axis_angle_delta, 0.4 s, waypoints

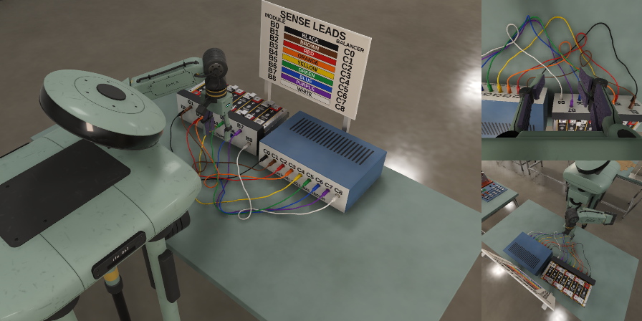R 569 120 209, 1 0 -100, -9 100 0, 60. Base. Camera -272 -708 1138, 56 49 -67, 66 -75 0

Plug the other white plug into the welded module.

position: -0.1 0.1 -0.1; rotation: -0.26 0.80 0.54 0.2
base: 0.0 0.0 0.0
